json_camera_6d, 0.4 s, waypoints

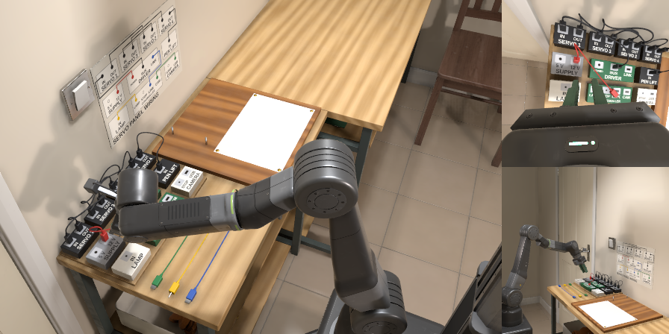R -291 129 1158, -34 38 86, 21 -86 46, 24. Base. Camera 1045, 1 -69 -72
{"arm": {"position": [-0.291, 0.129, 1.158], "rotation": [-0.918, -0.338, -0.209, 0.213, -0.862, 0.461], "gripper": 0.024}, "base": [0.000, 0.000, 0.000]}

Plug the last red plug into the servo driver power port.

{"arm": {"position": [-0.281, 0.114, 1.166], "rotation": [-0.991, -0.066, -0.115, 0.018, -0.927, 0.376], "gripper": 0.029}, "base": [0.000, 0.000, 0.000]}
